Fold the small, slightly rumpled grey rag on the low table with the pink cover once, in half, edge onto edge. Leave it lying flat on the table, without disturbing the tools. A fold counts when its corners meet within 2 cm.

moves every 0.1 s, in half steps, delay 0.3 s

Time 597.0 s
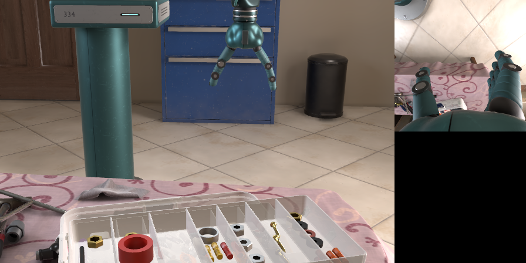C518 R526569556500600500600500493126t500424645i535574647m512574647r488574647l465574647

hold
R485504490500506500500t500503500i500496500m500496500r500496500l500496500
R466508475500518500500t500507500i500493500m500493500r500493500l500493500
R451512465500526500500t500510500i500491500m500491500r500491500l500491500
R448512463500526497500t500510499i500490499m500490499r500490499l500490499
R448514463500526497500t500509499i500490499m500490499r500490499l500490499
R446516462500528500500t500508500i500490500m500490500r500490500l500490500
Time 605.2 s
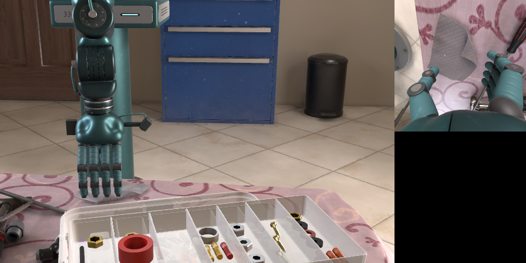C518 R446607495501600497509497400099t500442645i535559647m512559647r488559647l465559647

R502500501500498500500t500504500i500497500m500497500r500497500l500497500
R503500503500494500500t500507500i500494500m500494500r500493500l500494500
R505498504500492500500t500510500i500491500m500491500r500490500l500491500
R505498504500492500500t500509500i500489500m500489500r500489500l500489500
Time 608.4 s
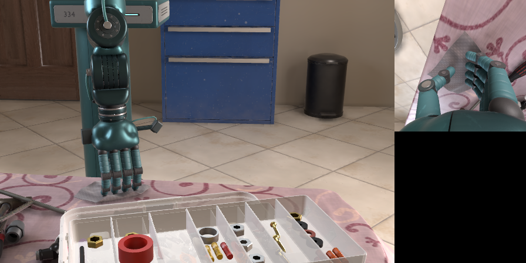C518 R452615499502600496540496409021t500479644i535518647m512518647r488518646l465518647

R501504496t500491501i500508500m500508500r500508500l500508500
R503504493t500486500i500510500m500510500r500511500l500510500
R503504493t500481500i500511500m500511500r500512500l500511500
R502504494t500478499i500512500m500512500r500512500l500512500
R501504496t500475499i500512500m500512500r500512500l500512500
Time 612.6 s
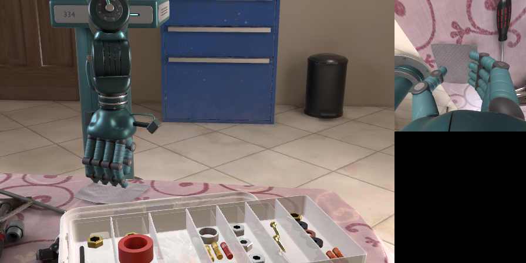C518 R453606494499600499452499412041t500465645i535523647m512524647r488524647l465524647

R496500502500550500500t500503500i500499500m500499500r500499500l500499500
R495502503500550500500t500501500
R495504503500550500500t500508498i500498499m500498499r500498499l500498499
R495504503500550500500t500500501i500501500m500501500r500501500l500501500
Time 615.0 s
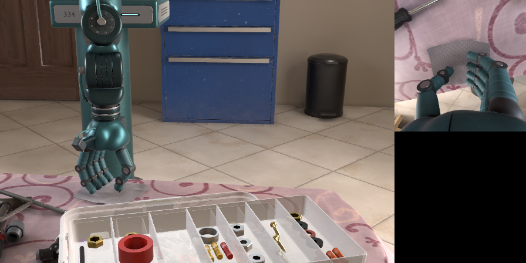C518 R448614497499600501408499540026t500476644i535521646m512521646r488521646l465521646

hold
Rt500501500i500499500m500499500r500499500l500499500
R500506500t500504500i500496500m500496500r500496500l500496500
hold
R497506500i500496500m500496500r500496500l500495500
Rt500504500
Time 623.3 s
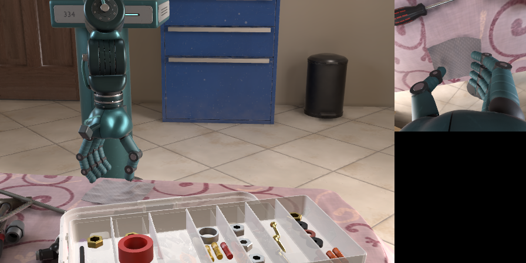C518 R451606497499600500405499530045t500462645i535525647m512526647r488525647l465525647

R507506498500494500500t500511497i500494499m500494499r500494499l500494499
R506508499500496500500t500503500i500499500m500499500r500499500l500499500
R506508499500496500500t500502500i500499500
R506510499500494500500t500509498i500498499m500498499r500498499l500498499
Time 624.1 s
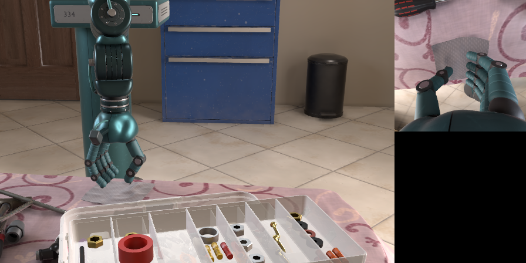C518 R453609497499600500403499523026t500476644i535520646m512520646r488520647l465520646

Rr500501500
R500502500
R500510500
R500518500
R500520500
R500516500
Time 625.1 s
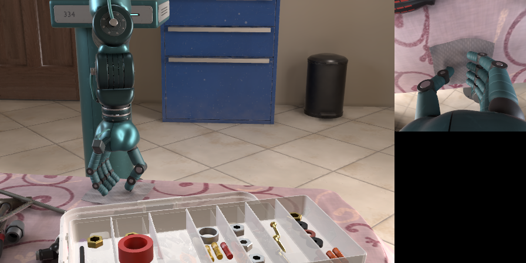C518 R454614497499600500402499521025t500477644i535521646m512521646r488521647l465521646

hold
Rt500498501
Rt500500501i500499500m500499500r500499500l500499500
Rt500503500i500496500m500496500r500495500l500496500
hold
R499506502t500504500i500496500m500496500r500495500l500496500
R499506502t500505499i500499500m500499500r500499500l500499500
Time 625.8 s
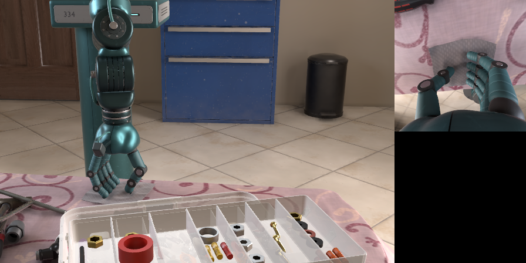C518 R454615497499600500402499521023t500478644i535520646m512520646r488520646l465520646

Rt500515494i500495498m500495498r500495498l500495498
Rt500523490i500491497m500491497r500491497l500491497
Rt500518492m500492498r500492498l500492498
Rt500510496i500495499
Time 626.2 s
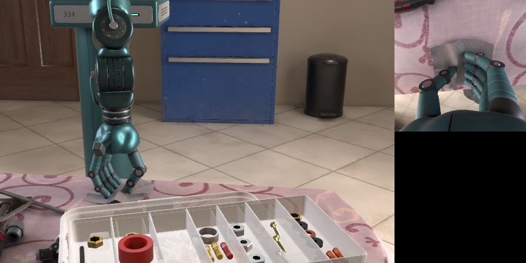C518 R454615497499600500402499521014t500484643i535516646m512516646r488516646l465516646

Rt500502500m500498500r500498500
R500494500t500496503i500503501m500502501r500502501l500503501
R500488500t500485505i500511502m500509501r500509501l500510502
R500490500t500477506i500516503m500514502r500514502l500515503
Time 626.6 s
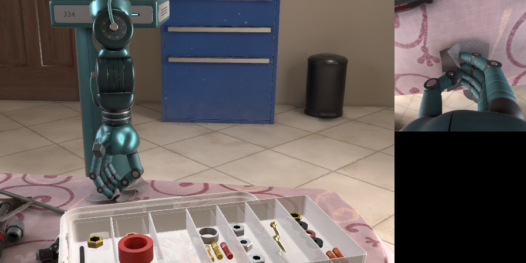C518 R454615497499600500402499521000t500497637i535508644m512510644r488510644l465509644

R500496500t500479505m500513502r500513502l500513502
R500498500i500508501m500508501r500508501
Rl500504500
R500506500
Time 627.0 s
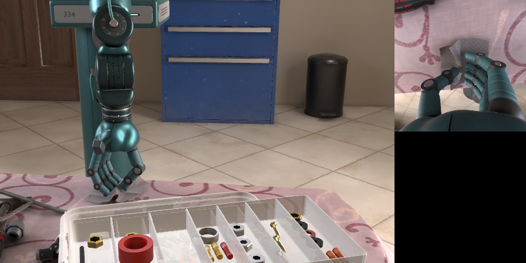C518 R454614497499600500402499521022t500481643i535522646m512522646r488521646l465521647

R500514500
R500512500
hold
Rt500498501
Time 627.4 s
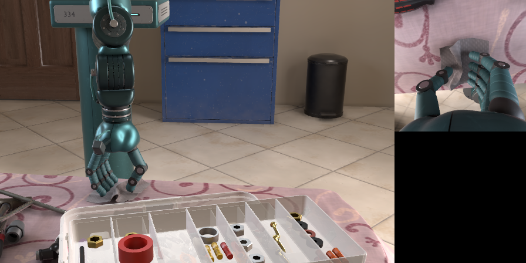C518 R454615497499600500402499521033t500474644i535525647m512525647r488525647l465525647

hold
Rt500500501i500499500m500499500r500499500l500499500
R503506500t500504500i500495500m500495500r500495500l500495500
R507506498
R508506499t500504500i500495500m500495500r500495500l500495500
R508506499500500503500t500504500i500495500m500495500r500495500l500495500
R511506499i500495500m500495500r500495500l500495500
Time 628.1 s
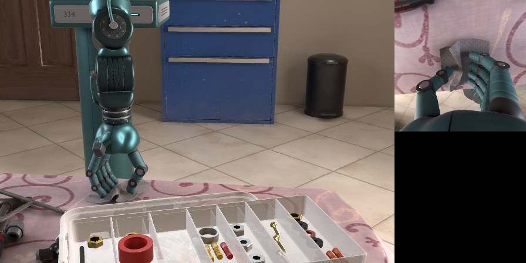C518 R454615497499600500402499521031t500475644i535524647m512524647r488524647l465524647

R511506499t500503500i500498500m500498500r500498500l500499500
Rt500513495i500495498m500495498r500495498l500495498
Rt500520491i500491497m500491497r500491497l500491497
R503506500t500516494i500493498m500493498r500493498l500493498
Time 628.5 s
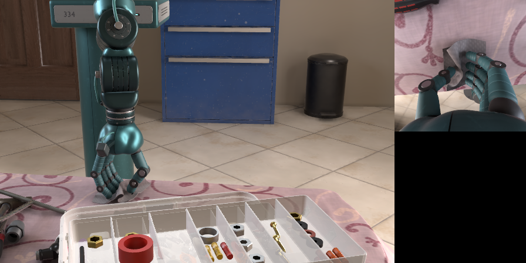C518 R456615496498600500402498521018t500481643i535517647m512518647r488517647l465517646

Rt500508497
Rt500499502i500499501m500499501r500499501l500499501
Rt500495503i500501501m500500501r500500501l500500501
Rt500494504i500501501m500501501r500501501l500501501
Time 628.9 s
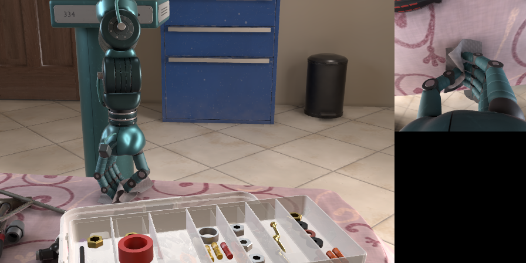C518 R457615496498600500402498521000t500495638i535511644m512511644r488511644l465511644

Rt500494504i500501501m500501501r500501501l500501501
Rt500494503i500502501l500502501
hold
Rm500501501r500501501
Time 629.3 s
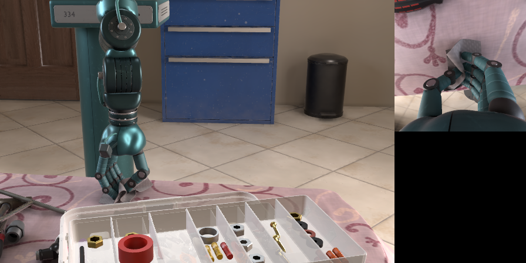C518 R457615496498600500402498521000t500492641i535510645m512511645r488511645l465510645

Rt500496502
Ri500501501l500501501
Rt500500501i500500501m500500501r500500501l500500501
R502506501502500501500t500503499i500498500m500499500r500499500l500498500
R503506500t500504499m500498500r500498500
Ri500498500
R502506501t500503499
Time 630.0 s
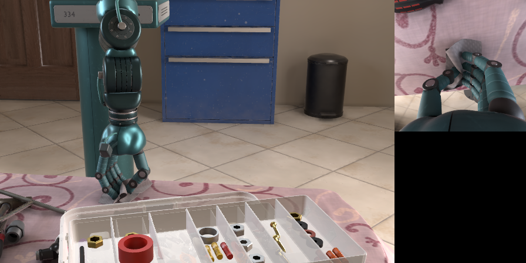C518 R457615496498600500402498521003t500489642i535511646m512511646r488511646l465511646

R502506501499500502500i500498500m500498500r500498500l500498500
Rt500502499
hold
R502506501i500499500
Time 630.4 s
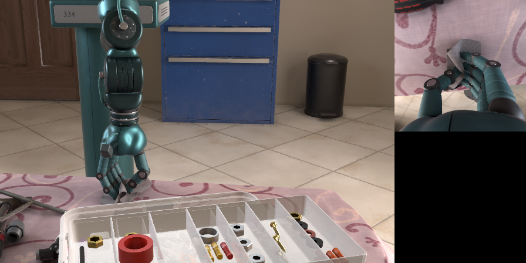C518 R457615496497600501402497521000t500493642i535509646m512509645r488509646l465509645

Rt500502500l500499500
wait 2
R502484501499500489500t500502499i500499500m500498500r500498500
R504462501495500478500l500499500
R504452498494500472500t500503499
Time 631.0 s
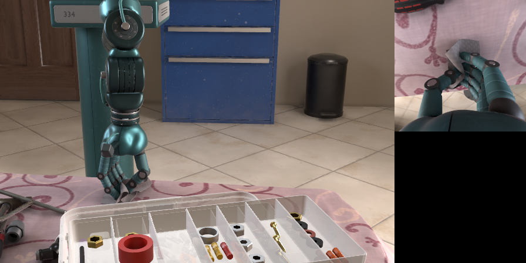C518 R457615496496600500402496521000t500493642i535508645m512509646r488508645l465507645

R508456499496498471500i500499500
R517460495494498469500
R525462495494500467500m500498499r500498499
R532472495493498464500l500499500
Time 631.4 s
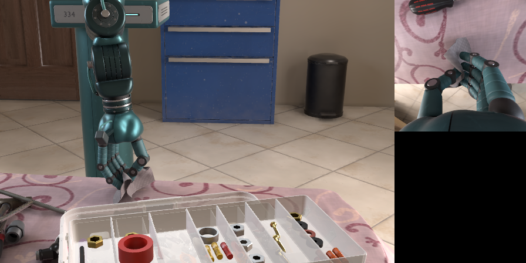C518 R459607496514599497403515520000t500494642i535507645m512508646r488508646l465506645

R533480494493498464500
R533490494493498464500
R531498494493498464500
R528504494493498464500
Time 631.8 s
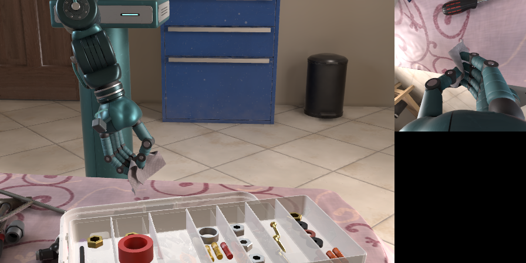C518 R466600495538592492410539518000t500494642i535506645m512508646r488508646l465506645

R525508495492498462500
R525512495492498462500
R524514496495498465500
R514510499498500477500
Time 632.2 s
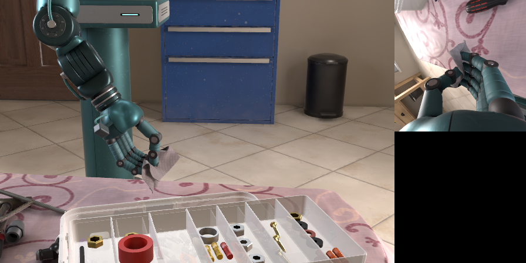C518 R472600493558581489421559515000t500494642i535506645m512508646r488508646l465506645

R504504501498500490500
R500502500
hold
hold
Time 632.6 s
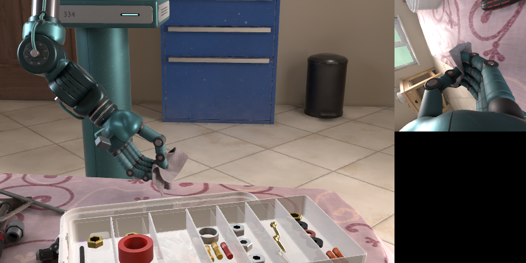C518 R476601493573567487434574512000t500494642i535506645m512508646r488508646l465506645

R487508503500500497500
R469520506499500494500
R458526507499500494500
R457526509
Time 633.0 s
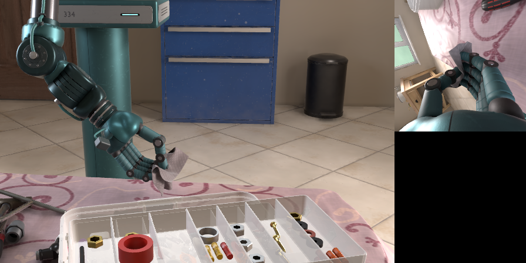C518 R476602493573567487434575511000t500494642i535506645m512508646r488508646l465506645

R458522507500500503500
R458524507502500510500
R462522505503500515500
R465518505502500520500
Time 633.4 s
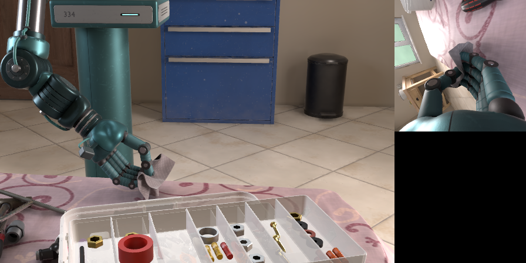C518 R468607494575565487436576511000t500494642i535506645m512508646r488508646l465506645

R467514506504500521500
R469512506505500519500
R471508504503500515500
R469506506501500511500
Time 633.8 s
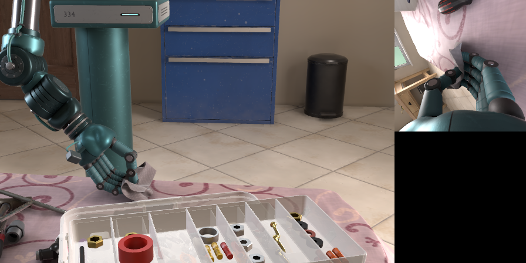C518 R459612496567573488428568513000t500494642i535506645m512508646r488508646l465506645

R476502504
hold
hold
hold
